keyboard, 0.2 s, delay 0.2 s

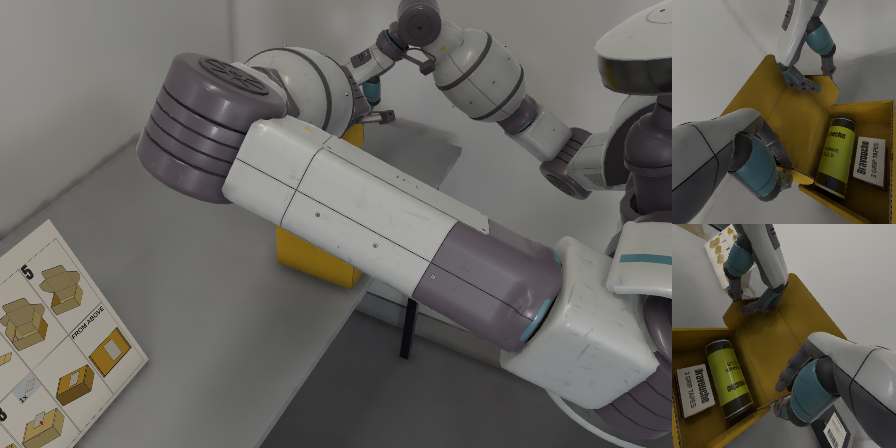R 56 788 1250, -5 99 13, -98 -3 -18, 16, tips 19 34 153, 29 64 154, 6 76 156. L -33 788 1071, -14 99 -2, 39 3 -92, 5, tips 20 -42 151, 29 -60 151, 7 -75 153. Base. Camera 1810, 3 65 76, 100 -4 0

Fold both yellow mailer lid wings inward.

R> d4 f2 s2 i1 j2 x4 L> d4 f3 s2 i1 j2 x5
